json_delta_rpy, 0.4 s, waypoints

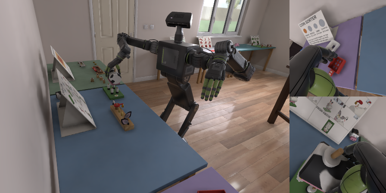R 459 -244 178, 0 0 -100, 97 -26 0, 77, tips 14 0 125, 21 93 127, 4 92 125, -12 92 121, -28 91 108. L 443 520 331, 8 3 -100, -94 -34 -9, 96, tips 15 12 123, 21 -106 124, 4 -106 125, -13 -107 122, -28 -104 102. Base. Camera 1120 835 650, -61 -65 -46, -75 66 6

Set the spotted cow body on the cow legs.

{"right": {"position": {"x": -13.5, "y": -35.4, "z": -28.8}, "rotation": {"roll": 0.1, "pitch": 0.1, "yaw": 0.7}, "grip": 0.65, "thumb": {"thumb_x": -1.7, "thumb_y": 34.5, "thumb_z": -1.8}, "index": {"index_x": 0.0, "index_y": -12.1, "index_z": 2.0}, "middle": {"middle_x": -0.3, "middle_y": -16.1, "middle_z": -2.0}, "ring": {"ring_x": 0.3, "ring_y": -7.6, "ring_z": 0.1}, "little": {"little_x": -0.1, "little_y": 0.2, "little_z": -0.1}}, "left": {"position": {"x": 0.0, "y": -0.7, "z": 0.0}}, "base": {"forward": 0.1, "left": -0.1, "turn_left": 0.0}}
